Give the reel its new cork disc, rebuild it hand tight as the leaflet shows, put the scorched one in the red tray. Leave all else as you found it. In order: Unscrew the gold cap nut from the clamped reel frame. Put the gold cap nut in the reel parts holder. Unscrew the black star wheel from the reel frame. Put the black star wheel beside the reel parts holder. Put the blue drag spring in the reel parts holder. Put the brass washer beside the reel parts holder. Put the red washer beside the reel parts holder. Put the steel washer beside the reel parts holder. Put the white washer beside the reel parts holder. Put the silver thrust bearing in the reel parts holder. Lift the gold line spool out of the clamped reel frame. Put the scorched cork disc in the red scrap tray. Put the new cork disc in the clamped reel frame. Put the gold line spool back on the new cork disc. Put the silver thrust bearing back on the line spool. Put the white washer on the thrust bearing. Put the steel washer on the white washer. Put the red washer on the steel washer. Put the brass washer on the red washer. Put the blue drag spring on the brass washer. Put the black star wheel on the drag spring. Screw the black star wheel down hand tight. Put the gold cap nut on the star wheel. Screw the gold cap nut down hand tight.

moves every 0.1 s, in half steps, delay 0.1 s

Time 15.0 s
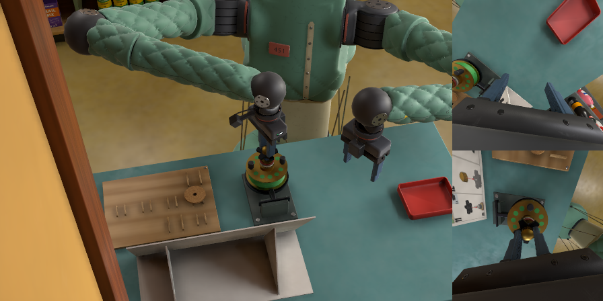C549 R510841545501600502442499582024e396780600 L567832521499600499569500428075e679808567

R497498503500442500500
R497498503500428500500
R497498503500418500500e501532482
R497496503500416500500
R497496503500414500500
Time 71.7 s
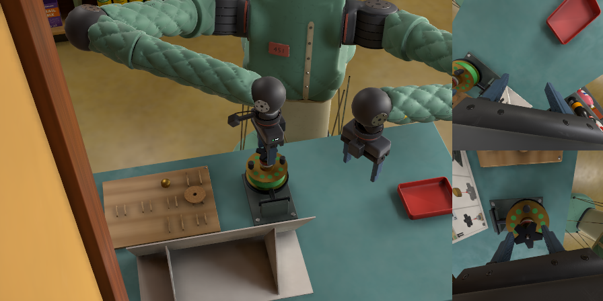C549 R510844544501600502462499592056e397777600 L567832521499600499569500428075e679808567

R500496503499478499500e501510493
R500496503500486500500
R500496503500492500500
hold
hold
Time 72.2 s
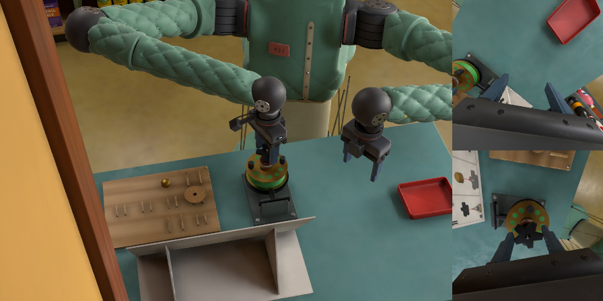C549 R510844544501600502449499586056e397777600 L567832521499600499569500428075e679808567

R499496504499492499500
R499494504499482499500
R499496504500468500500
R499496504501452499500
R499496504500434497500
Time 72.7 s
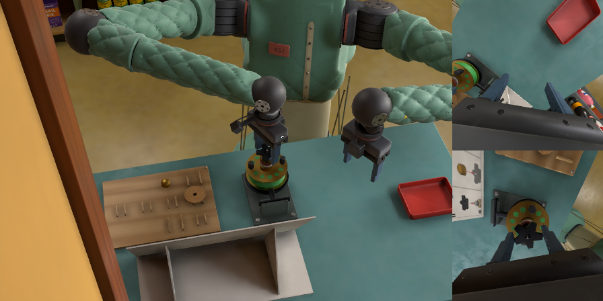C549 R510844544500600502434499575056e396780599 L567832521499600499569500428075e679808567

R499496504500420500500
R499496504500410500500e497538483
R499496504501406499500e497538483
R499496504501406499500e495540482
R496496504500406500500e495540482
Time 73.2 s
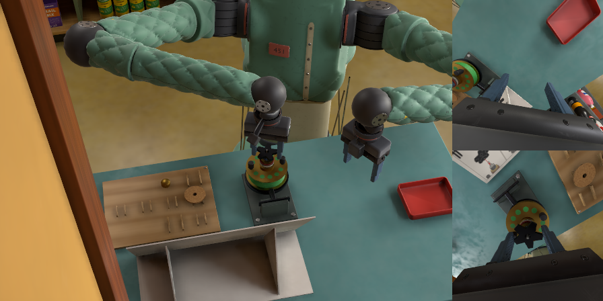C549 R511844545499600502400499496056e394788596 L567831521499600499569500428075e679808567

R497496503500406500500e498542482
R497496503501406499500e498540482
R497496503501404499500e500538483
R497496503500404500500
R497496503500406500500
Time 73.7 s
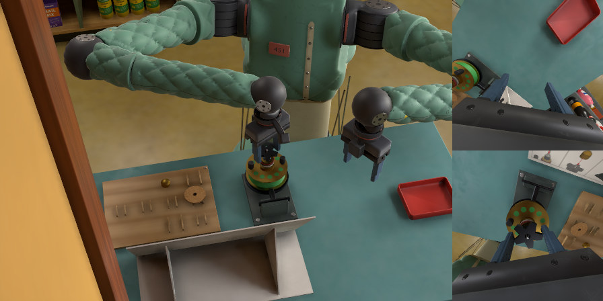C549 R511844546498600500434499425056e393797593 L567832521499600499569500428075e679809567

R497496503501404499500
R494496503500404500500e503534486
R496496502500406500500e501530487
R496494502501404501500e503532486
R496494502500404500500e505534486
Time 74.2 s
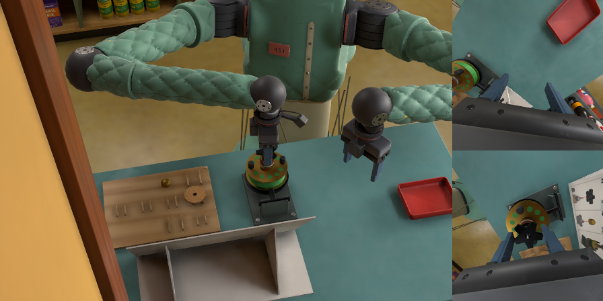C549 R510844546498600498518499402056e393805590 L567831521499600499569500428075e679808567

R496494502500404500500e505532486
R496494502501406501500e505530486
R496494502500408500500e507530487
R497494500500406500500e507532487
R497496500500406503500e508530486
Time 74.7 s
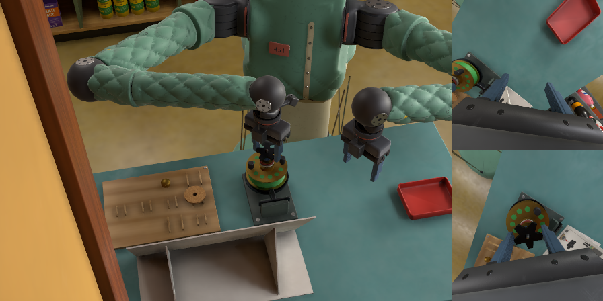C549 R509844546500600498589499454056e393812588 L567832521499600499569500428075e679808567

R497496500499406501500e507530487
R497496500500406500500e504506496
R497496500499408501500e501488501
R497496500499408501500e503502497
R497496500500414500500e504518493
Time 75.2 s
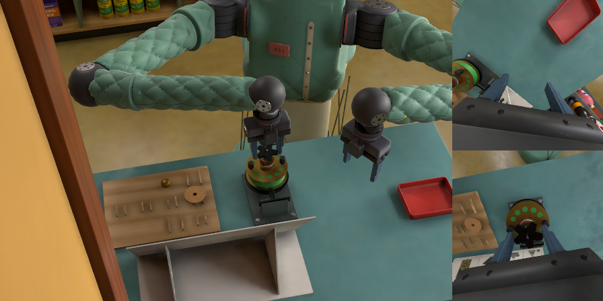C549 R509844545502600499591499541056e394813587 L567831521499600499569500428075e679808567

R499496501500430500500
R499496501499446501500
R499496501497462500500
R499496501499478499500
R499496501500490500500
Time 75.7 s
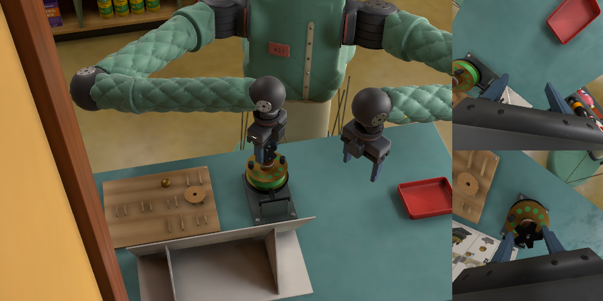C549 R509844545502600500556499583056e394817586 L567832521499600499569500428075e679808567

hold
hold
hold
R497496503499500499514
R497496503499500499512
hold
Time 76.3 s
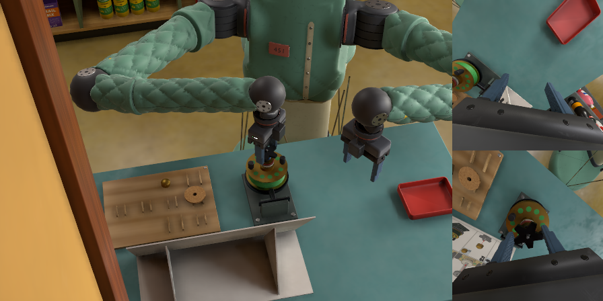C549 R509844545503600500555499584066e394817586 L567832521499600499569500428075e679808567

hold
R499498501500502500500
R499498501500508500500
R500496503500518500500
R500496503500534500500
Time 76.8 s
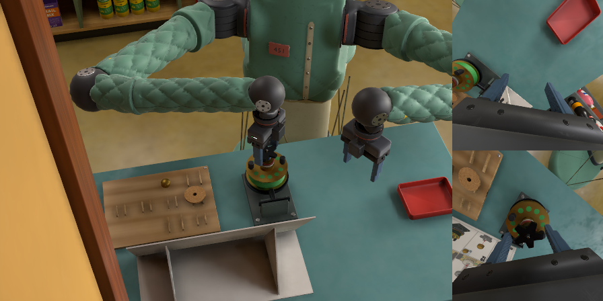C549 R509844545503600500559499581068e394816586 L567832521499600499569500428075e679808567

R499498501500552500500e501488501
R497498503500572500500e499482504
R499496504499588501500e500482503
R499498504500596500500e502484504
R499496501500602500500e500482506
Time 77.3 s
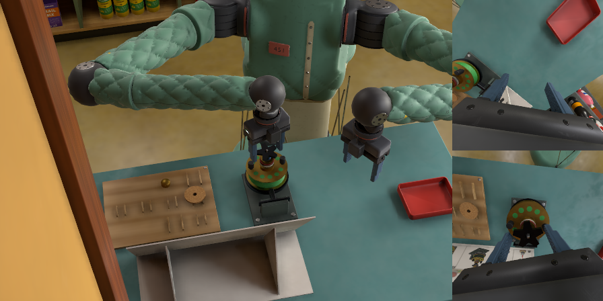C549 R509844546501600498598499520068e393810588 L567832521499600499569500428075e679808567

R499496501500602500500e500480506
R499496501500602500500e500480506
R497498503499602499500e500480506
R499496504499602499500e500480506
R500496503500602500500e504478504
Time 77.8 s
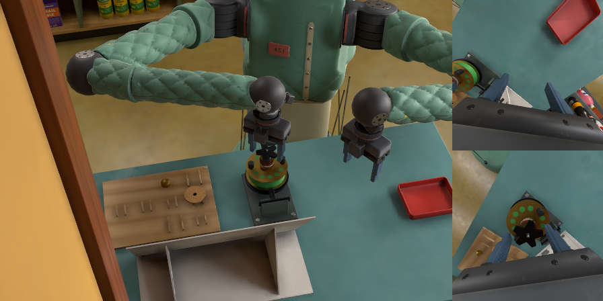C549 R509844546499600498578499437068e393802591 L567831521499600499569500428075e679808567

R499498501500604500500e504478504
R499498501500602500500e503478506
R499498501500604500500e504476507
R499496504500602500500e504478507
R499496504499602499500e504476507
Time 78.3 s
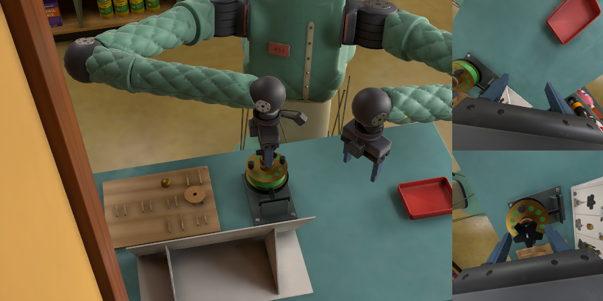C549 R510844546498600500480500402068e394794594 L567832521499600499569500428075e679809567

R497498503499604501500e506474506
R499496501500604500500e509474505
R499498501500602500500e509474505
R499496501500604500500e509472508
R499496501499604501500e510470507
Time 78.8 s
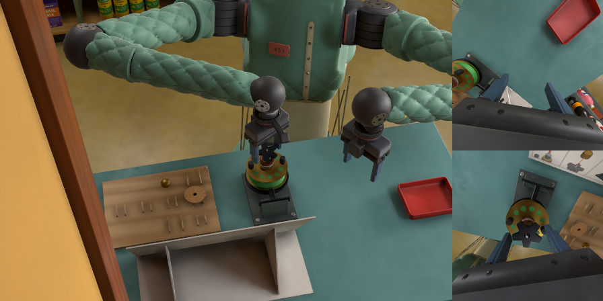C549 R510844546498600502411499454068e395784598 L567832521499600499569500428075e679808567

R500498503499604501500e511472508
R499496504499602499500e511470508
R499496501499602499500e511470508
R499496501500604500500e516466507
R499498501500602500500e517468508
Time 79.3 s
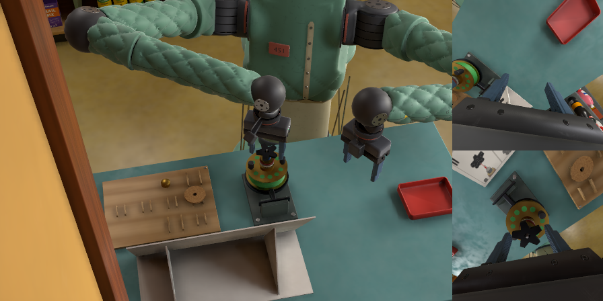C549 R510844545500600502413499549068e398774602 L567831521499600499569500428075e679808567

R499496501500600500500e519466510
R497496503500592500500e520470508
R499496501500576500500e517474505
R499496501500562500500
R499498501500542500500
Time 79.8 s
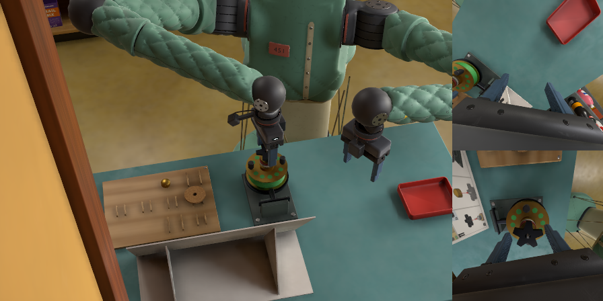C549 R510844544502600501484499599068e402764606 L567831521499600499569500428075e679808567

R499498504500524500500
R499498504500510500500
hold
hold
R500496503500500500460
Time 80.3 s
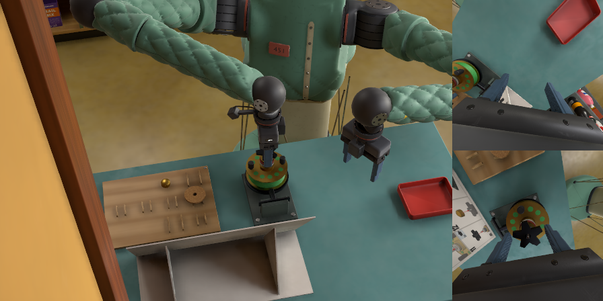C549 R510844544502600501496499600068e402763607 L567832521499600499569500428075e679808567

R499496501500500500460
R499498501499500499460
R499498501499500499490
R499498501500500500490
R499498501499500501490
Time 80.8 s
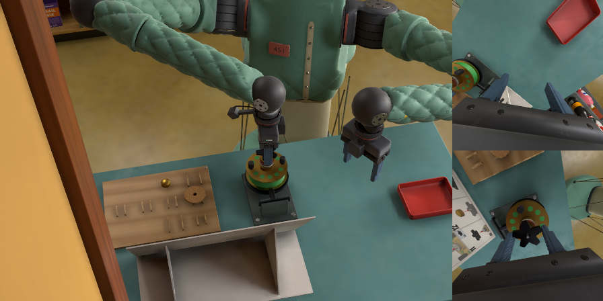C549 R510844545502600502496498600056e402763607 L567832521499600499569500428075e679808567

hold
hold
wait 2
R499498501499492499500
R497498503499484499500
R497498503500470500500
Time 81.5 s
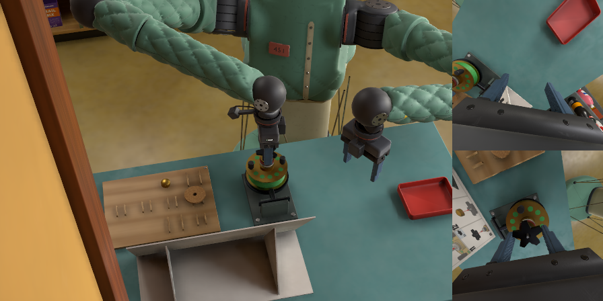C549 R510844545502600501492499600056e402763606 L567832521499600499569500428075e679808567

R497498503500454500500
R497498503499436499500
R497498503499420499500e488540478
R497498503500410500500e490542476
R497498503500406500500e490548476
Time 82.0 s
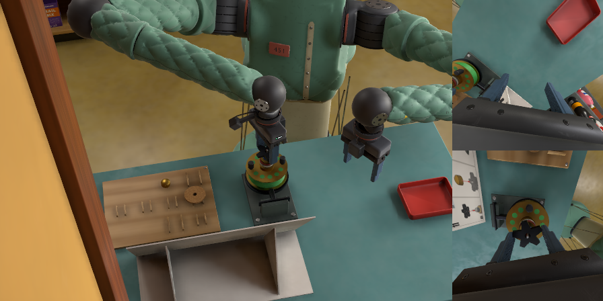C549 R510844545500600502432499573056e399771603 L567832521499600499569500428075e679808567

R497498503499402499500e490550476
R497498503500404500500e491546475
R497498503500400500500e492546476
R497498503501404499500e494544477
R497498503500402500500e494546477
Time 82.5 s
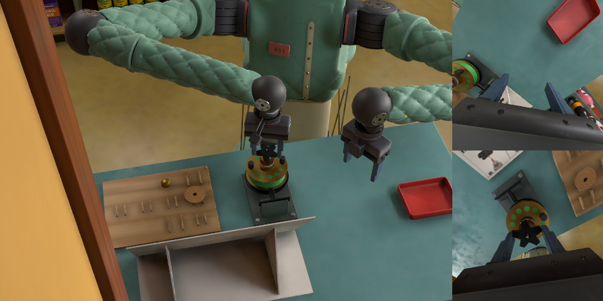C549 R511844545499600502400499498056e395782599 L567832521499600499569500428075e679808567

R497498503500402500500e495544479
R497498503501402499500e497544480
R496498502500402500500e497542480
R496498502500402500500e498542482
R496498502501402499500e498540482
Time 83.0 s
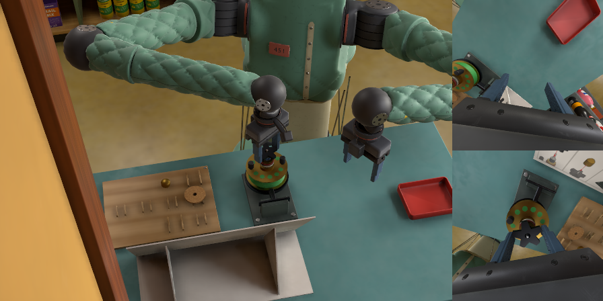C549 R510844546498600500443499418056e394791595 L567831521499600499569500428075e679808567

R496498502500404500500e500538483
R496498502500402500500e501540482
R496498502501404501500e502540483
R496498502500400500500e502536483
R496498502500402500500e502536483
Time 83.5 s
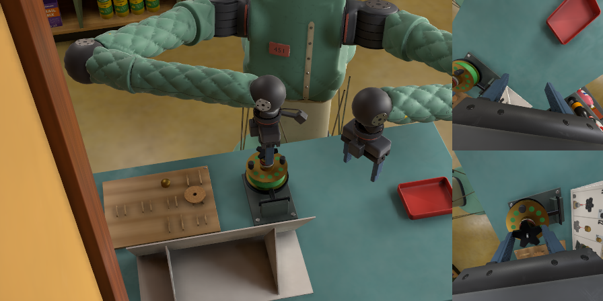C549 R510844546498600498531499405056e393800592 L567832521499600499569500428075e678808567

R496498504501402501500e504536484
R496498504501402501500e505536486
R497498503500404500500e505534486
R497498503500402500500e507532484
R497496503500404500500e507532484
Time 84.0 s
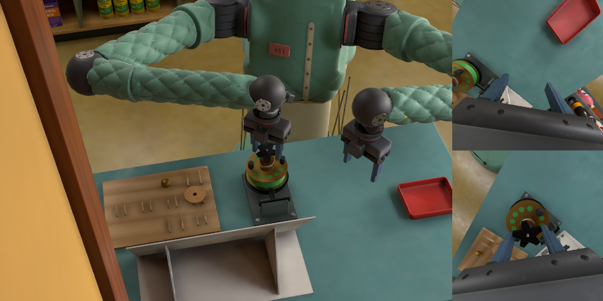C549 R509844546501600498595499469056e393807589 L567832521499600499569500428075e678808567

R497496503500402500500e507534484
R497496503499404501500e507532487
R497496503499408501500e507530487
R497496503500414500500e505528489
R497494503500430500500
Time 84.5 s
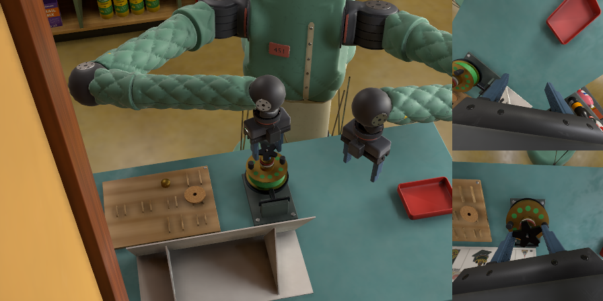C549 R509844545502600499583499556056e394814587 L567831521499600499569500428075e679808567

R497494503499446501500
R497494503499464501500
R497494503500478500500
R497494503500490500500
hold
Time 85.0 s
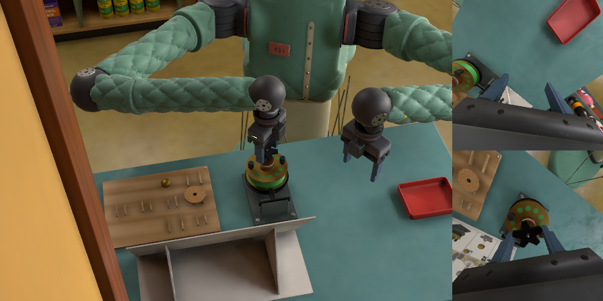C549 R509844545503600500555499583056e394817586 L567832521499600499569500428075e679808567

hold
R497496503
R497496503499500501515
R497498503499500501512
R497500503500502500500
R497500503500510500500
R499498501500520500500
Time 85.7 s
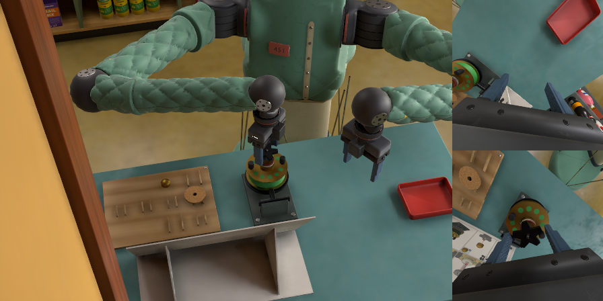C549 R509844545503600500557499582068e394817586 L567832521499600499569500428075e679808567

R499496501499534501500
R499496501499550501500e501488501
R500498503500572500500e499482504
R499498504500588500500e499484504
R497496503500596500500e500484506
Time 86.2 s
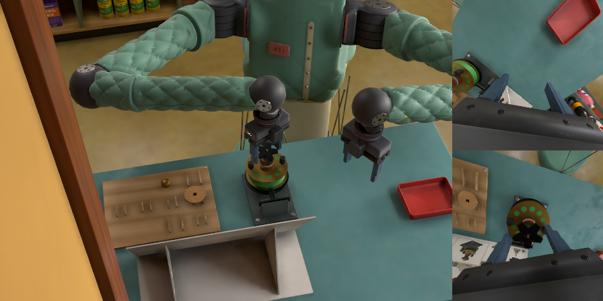C549 R509844545501600498592499539068e394812587 L567832521499600499569500428075e679808567

R499496501500602500500e500482506
R499496501499602499500e500480506
R500496503499604499500e500478506
R499498504500604500500e502480504
R499498501500602500500e503480503
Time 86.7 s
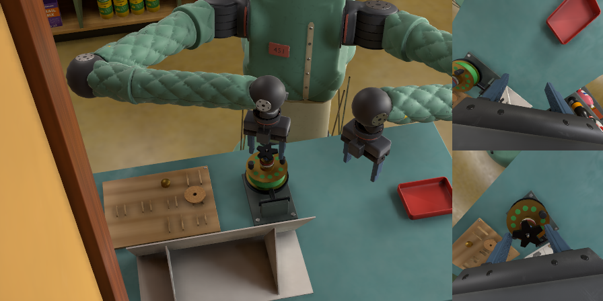C549 R509844546500600498588499453068e393805590 L567832521499600499569500428075e679809567

R499496501500602500500e503478506
R500496503499602499500e502478507
R499496504499604499500e503478506
R497496503500604500500e503476506
R497498503500602500500e506478506
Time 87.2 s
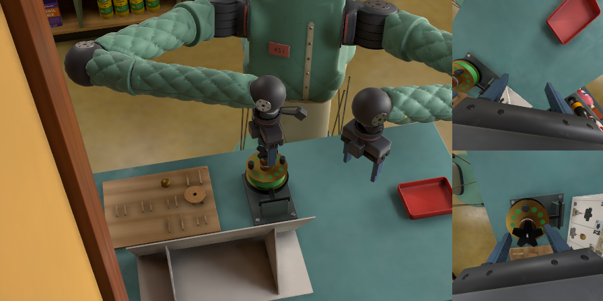C549 R510844546498600499500499400068e393796593 L567831521499600499569500428075e679808567

R499498501500604500500e506476506
R499496501500604500500e507474507
R500496503499602499500e507474507
R499496504499604499500e507474507
R497496503500604500500e510470507
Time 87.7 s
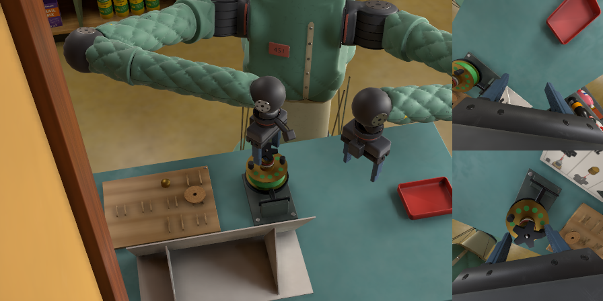C549 R511844546498600501422499437068e394787597 L567832521499600499569500428075e679808567

R499498501500604500500e511472505
R499496501500604500500e513470507
R499496501500604500500e513470510
R499496501500604500500e514470508
R497496503500604500500e514468508
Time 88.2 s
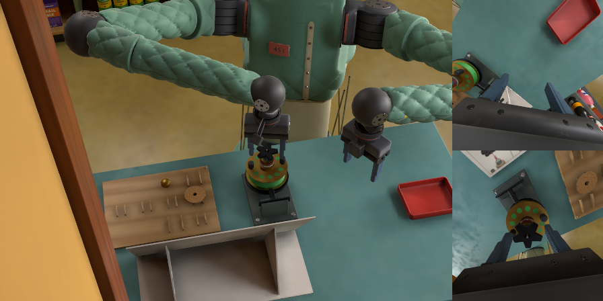C549 R511844545500600503405499531068e397777601 L567832521499600499569500428075e679809567

R497496503499602501500e517466508
R499498504500598500500e519468507
R500498503500594500500e519468507
R499496501500576500500e518474504
R499496501500560500500
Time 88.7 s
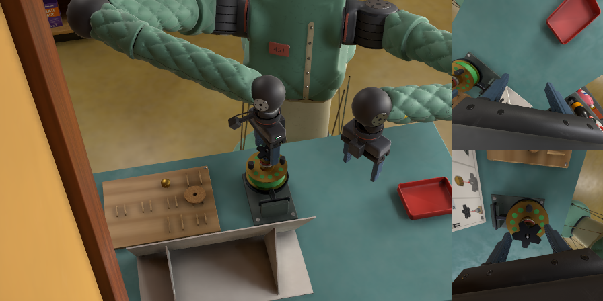C549 R510844545502600502468499595068e401766605 L567832521499600499569500428075e679808567

R499498501500540500500
R497498503500524500500
R497498503500512500500
hold
hold
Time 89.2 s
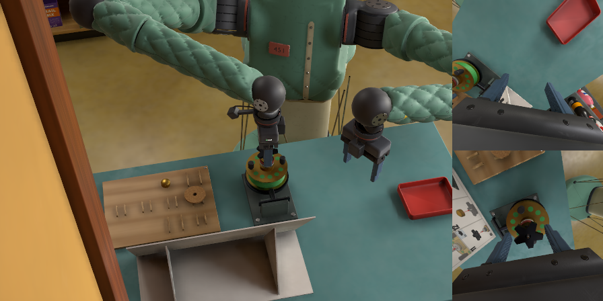C549 R509844544502600501496499600068e402763607 L567832521499600499569500428075e679808567

R500498503500498500460
R500498503500498500460
R499496501499500499460
R497496503499500499460
R497496503500500500490
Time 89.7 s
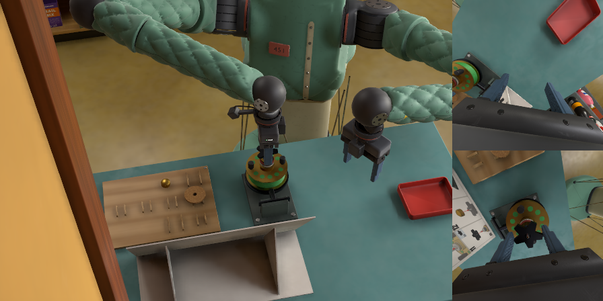C549 R510844545502600501495499600056e402763606 L567832521499600499569500428075e679808567

R497496503500500500490
R499496501499500501490
hold
hold
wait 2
R497496503499494499500
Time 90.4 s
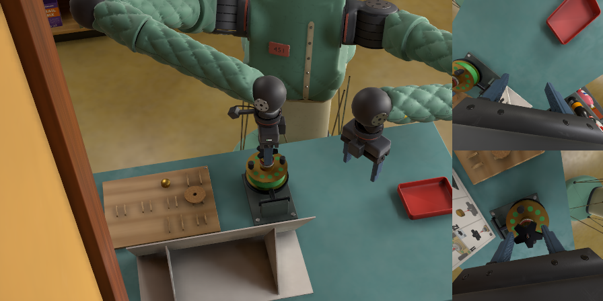C549 R510844545502600501495499600056e402763606 L567832521499600499569500428075e679808567

R497496503499484499500
R497496503500468500500
R497496503500454500500
R497496503499436499500
R497496503500420500500e490540479
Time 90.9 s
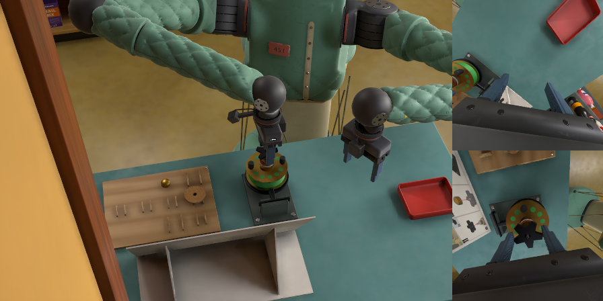C549 R510844545501600502467499595056e399768604 L567832521499600499569500428075e679808567

R497496503500410500500e491542478
R497496503500404500500e490546476
R497496503500404500500e491546475
R497496503500402500500e492546476
R497496503500404500500e494544477
